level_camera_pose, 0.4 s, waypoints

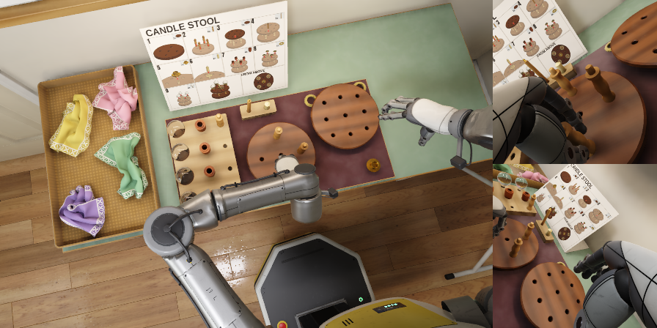R 414 826 242, 0 100 0, -74 0 68, 104, tips 9 -10 133, 25 112 135, 6 113 135, -11 113 131. L 135 1017 158, 0 100 2, 30 2 -95, 15, tips 15 -32 134, 25 -62 136, 6 -64 136, -11 -47 60. Base. Camera 1087, 0 98 18, 100 0 0
R603706311500600500426500568104t500500500i500500500m500500500r500500500 L534754289500600502530502405015t500500500i500500500m500500500r500500500 B500500500

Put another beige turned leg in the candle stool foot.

L534754289500600502530502405019t500502500i500498500m500498500
